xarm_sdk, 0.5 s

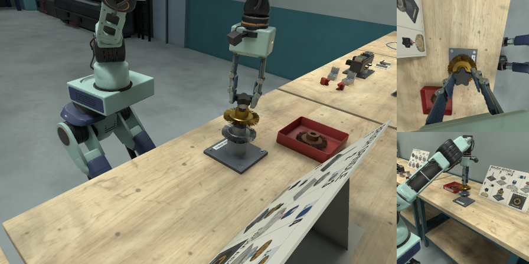R 607 -53 187, 0 0 -100, -99 -15 0, 47. Base. Camera 884 -724 497, -45 73 -51, 83 55 6
arm.set_servo_cartesian([606.5, -53.0, 186.5, -180.0, -0.3, -81.4])
arm.set_gripper_position(288)
base.move(0.0, 0.0, 0.0)

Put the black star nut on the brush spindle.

arm.set_servo_cartesian([608.4, -52.5, 185.3, -179.7, 0.3, -142.8])
arm.set_gripper_position(231)
